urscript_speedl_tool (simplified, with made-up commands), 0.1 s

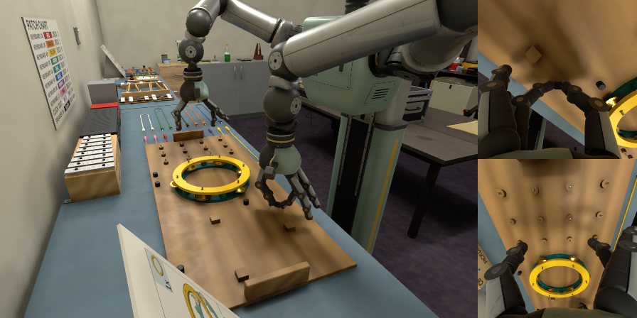R -145 301 904, 0 100 0, 94 0 35, 100, tips 0 -60 145, 23 100 131, 0 58 147, -23 103 129. L 92 374 549, 3 100 -2, -90 3 42, 8, tips 0 15 145, 23 -78 145, 0 -12 146, -23 -86 142. Base. Camera 1239, 0 43 90, 100 0 0

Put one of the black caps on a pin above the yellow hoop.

right: speedl(in_tool([0.000, 0.000, 0.000, 0.00, 0.00, 0.00]), a=5)
right: rq_move(52)
right: set_thumb([0.000, 0.000, 0.000])
right: set_index([0.000, 0.000, 0.000])
right: set_middle([0.000, 0.000, 0.000])
right: set_ring([0.000, 0.000, 0.000])
left: speedl(in_tool([0.005, -0.009, -0.001, 0.00, 0.00, 0.00]), a=5)
left: rq_move(255)
left: set_thumb([0.000, 0.000, 0.000])
left: set_index([0.000, 0.000, 0.000])
left: set_middle([0.000, 0.000, 0.000])
left: set_ring([0.000, 0.000, 0.000])
set_base([0.000, 0.000, 0.00])
